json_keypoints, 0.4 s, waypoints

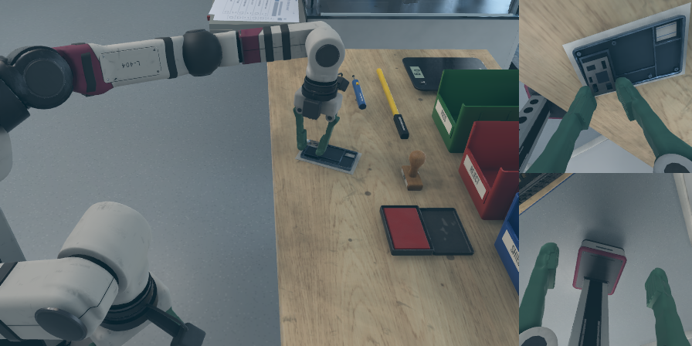R 521 75 107, 0 0 -100, 0 -100 0, 100. L 343 621 36, 3 -10 -99, 95 32 0, 24. Camera 826 -42 667, -52 54 -66, 72 70 1
{"right": {"points": [521.5, 74.7, 226.9, 521.4, 134.7, 106.9, 521.5, 14.7, 106.9]}, "left": {"points": [339.5, 631.9, 155.4, 364.5, 627.7, 36.0, 322.4, 613.3, 36.0]}}

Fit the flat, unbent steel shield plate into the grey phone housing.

{"right": {"points": [521.6, 74.8, 226.8, 521.5, 134.8, 106.8, 521.6, 14.8, 106.8]}, "left": {"points": [333.8, 633.6, 145.1, 357.5, 627.1, 26.4, 325.6, 615.8, 25.5]}}
